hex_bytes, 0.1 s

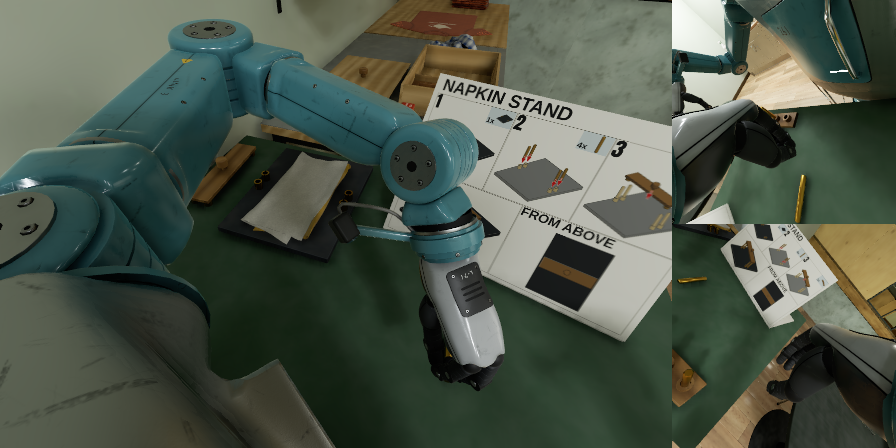R 433 315 -31, 0 100 0, 20 0 98, 30, tips 15 25 124, 21 69 126, 4 70 125. L 113 357 137, 0 100 -1, -42 1 91, 0, tips 16 -42 123, 20 -51 125, 4 -52 124. Base. Head 52 46. Camera 480, 0 72 70, 100 0 0

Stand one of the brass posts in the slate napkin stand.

800800800800800800B07800800800800800800800800800800800800800800800FE8800800800800800800800800800800800800800800
